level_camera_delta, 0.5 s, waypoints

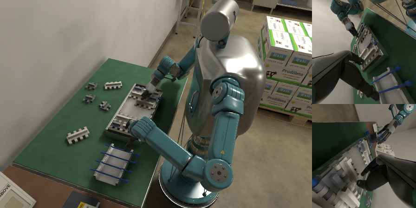R 0 817 951, -49 86 15, -32 -2 -95, 8, tips 15 30 124, 15 62 125, 7 45 64. L -58 784 631, -42 91 0, -1 -1 -100, 96, tips 15 12 123, 21 -106 124, 4 -106 125. Base. Camera 911, 6 67 74, 100 -8 0

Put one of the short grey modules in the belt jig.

R397494557501502501501t500499501i500502500m500499507 L500500500t500500500i500500500m500500500 B500500500
